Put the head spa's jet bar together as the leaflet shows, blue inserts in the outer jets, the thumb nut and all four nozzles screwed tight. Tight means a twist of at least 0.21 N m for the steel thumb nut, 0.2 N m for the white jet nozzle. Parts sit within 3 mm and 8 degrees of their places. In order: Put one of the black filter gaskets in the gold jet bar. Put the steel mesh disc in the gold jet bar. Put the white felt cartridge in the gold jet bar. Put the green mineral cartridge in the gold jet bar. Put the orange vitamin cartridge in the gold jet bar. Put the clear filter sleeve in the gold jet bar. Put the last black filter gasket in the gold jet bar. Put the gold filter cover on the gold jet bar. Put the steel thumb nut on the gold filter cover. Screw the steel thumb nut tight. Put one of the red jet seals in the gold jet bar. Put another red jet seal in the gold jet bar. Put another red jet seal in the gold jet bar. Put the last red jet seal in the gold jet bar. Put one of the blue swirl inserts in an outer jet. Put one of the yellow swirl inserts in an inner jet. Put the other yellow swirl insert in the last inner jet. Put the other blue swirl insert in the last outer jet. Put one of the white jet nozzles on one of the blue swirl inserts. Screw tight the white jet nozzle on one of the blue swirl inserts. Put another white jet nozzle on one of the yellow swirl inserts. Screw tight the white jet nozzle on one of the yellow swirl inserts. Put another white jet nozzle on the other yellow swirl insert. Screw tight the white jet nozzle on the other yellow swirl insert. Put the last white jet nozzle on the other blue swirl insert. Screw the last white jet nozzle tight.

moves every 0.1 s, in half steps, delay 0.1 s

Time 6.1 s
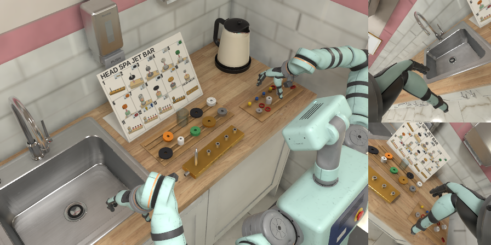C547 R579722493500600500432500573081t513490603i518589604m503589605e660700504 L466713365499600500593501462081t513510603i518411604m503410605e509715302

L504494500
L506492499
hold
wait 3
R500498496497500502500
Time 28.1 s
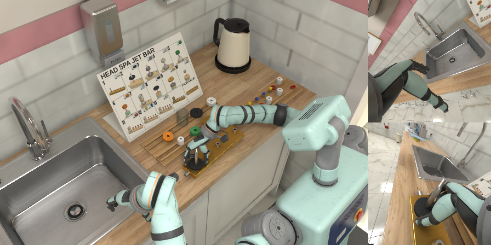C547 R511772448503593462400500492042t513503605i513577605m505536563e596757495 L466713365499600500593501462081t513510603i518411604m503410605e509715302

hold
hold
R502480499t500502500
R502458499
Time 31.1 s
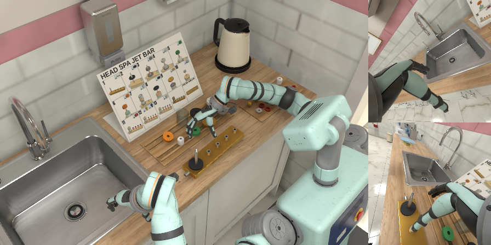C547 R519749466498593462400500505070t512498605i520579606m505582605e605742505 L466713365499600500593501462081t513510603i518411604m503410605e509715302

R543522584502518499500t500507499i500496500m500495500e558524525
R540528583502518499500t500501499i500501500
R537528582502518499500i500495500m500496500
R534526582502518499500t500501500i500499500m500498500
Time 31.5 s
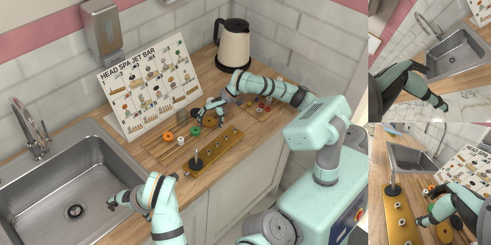C547 R527755482494593464401500517060t513504605i520577606m505576605e615746509 L466713365499600501593501462081t513510603i518411604m503410605e509715302

R536526585502520499500i500501500m500499500
R538526589502520499500t500507500i500499500m500498500
R539524586502518499500t500500499m500499500
R539522581502518499500t500502500i500498500m500498500
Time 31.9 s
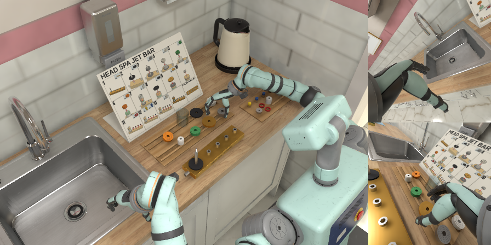C547 R535762504489593466405500533053t513508605i520574606m505573605e630750512 L466713365499600501593501462081t513510603i518411604m503410605e509715302

R535520574502518499500t500497500m500501500e535516501
R531520563502516499500
R522520543
R511518524
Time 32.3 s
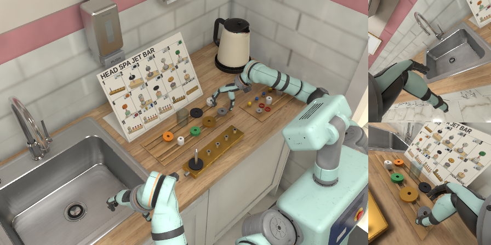C547 R541766517486594468409501542056t512505605i520574606m505574605e636752512 L466713365499600500593501462081t513510603i518411604m503410605e509715302

R505510509
hold
R502496499
hold
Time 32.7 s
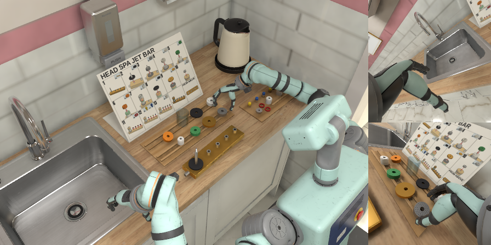C547 R542769519486594468409501542056t512505605i520574606m505574605e637753512 L466713365499600500593501462081t513510603i518411604m503410605e509715302

hold
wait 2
R501496497
hold
hold
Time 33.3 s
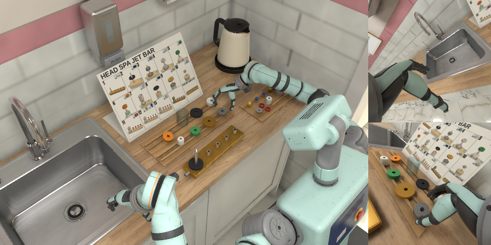C547 R541768519486594468409501542056t512505605i520574606m505574605e637753512 L466713365499600500593501462081t513510603i518411604m503410605e509715302

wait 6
R503512501
R503526501
R502528499
R501524497t500502500i500498500m500497500
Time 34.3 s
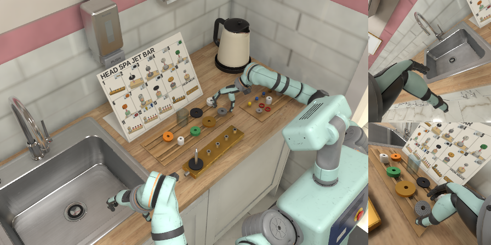C547 R541771519486594468409501542056t512505605i520574606m505574605e637755512 L466713365499600500593501462081t513510603i518411604m503410605e509715302

R501512497t500507500i500493500m500492500
R502502499t500511500i500489500m500488500
Rt500511500i500489500m500488500
Rt500510500m500495500
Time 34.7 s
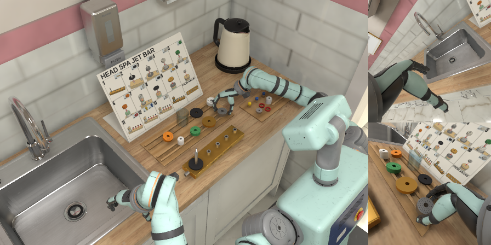C547 R541775519486594468409501542044t513511605i520568606m505567605e638757511 L466713365499600500593501462081t513510603i518411604m503410605e509715302

Rt500498500i500494500m500499500
Rt500502499i500498499m500498499
Rt501507498i500497499m500495498
Rt501513498i500496499m500494498
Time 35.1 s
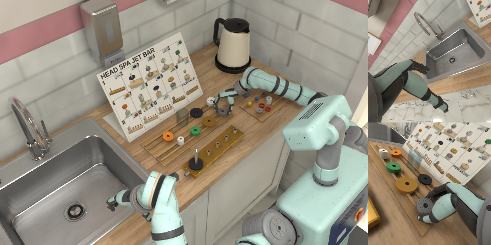C547 R541775519486594468409501542036t512513605i520561605m505562605e638757511 L466713365499600500593501462081t513510603i518411604m503410605e509715302

R503494498t501514498i499495499
R503480498t501515497i499493499m500493498
R501464493t501515497
R489458472501494502500t501517497i499491499m500491498
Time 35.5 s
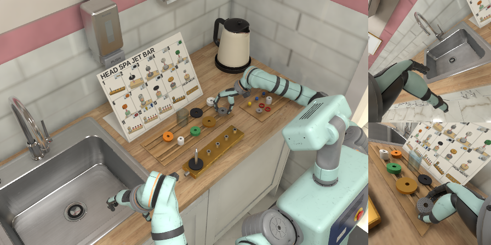C547 R541774519486594468409501542034t513515604i520562605m505562605e638756511 L466713365499600500593501462081t513510603i518411604m503410605e509715302

R475456447500488500500i499491498
R463454431500482500500
R460454424500480500500
R461458419500480500500
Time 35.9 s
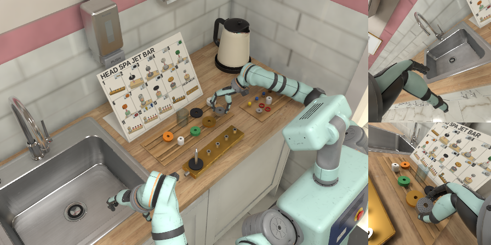C547 R535763506489594467406500533034t513515605i520561605m506561605e628750512 L466713365499600500593501462081t513510603i518411604m503410605e509715302

R464458415498478501500
R463460413498478501500e437486485
R460458412501480502500e431484479
R458458418501480502500
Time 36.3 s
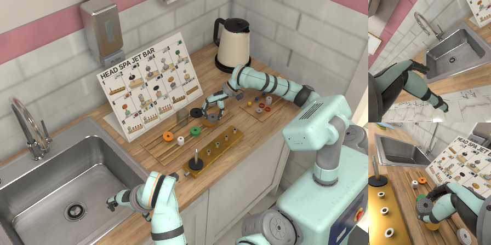C547 R527756490494594465402501519034t513515605i520561605m506561605e618746510 L466713365499600500593501462081t513510603i518411604m503410605e509715302

R459456420498478501500
R463456422498480501500
R464458424500482500500
R471466436501482502500
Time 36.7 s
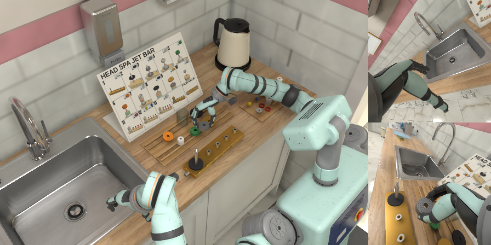C547 R517747472499594465400501503034t513515605i520561605m506561605e604740504 L466713365499600500593501462081t513510603i518411604m503410605e509715302

R479478450499484503500
R488486466498490501500
R492492477
R498504488
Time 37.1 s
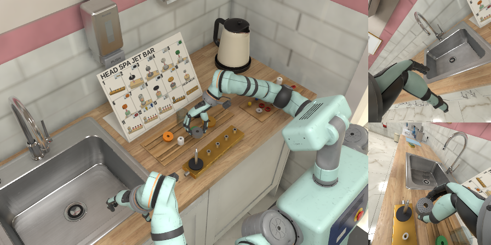C547 R511742460504594465400501492034t513515605i520561605m506561605e594735498 L466713365499600500593501462081t513510603i518411604m503410605e509715302

R502512495
R503508498
hold
hold
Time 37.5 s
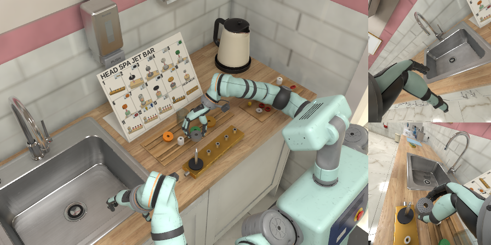C547 R511744458503594465400501492034t513515605i520561605m506561605e594737498 L466713365499600500593501462081t513510603i518411604m503410605e509715302

hold
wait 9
R505500484
R505502468
R503504461
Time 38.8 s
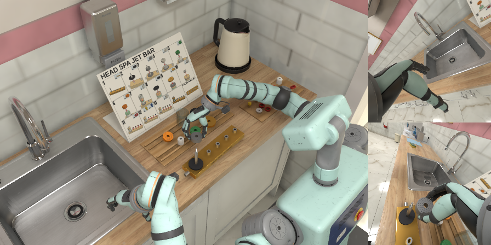C547 R511745456503594465400500492034t513515605i520561605m506561605e594737498 L466713365499600500593501462081t513510603i518411604m503410605e509715302

R503508464
R502514476
R503520489
R503522498
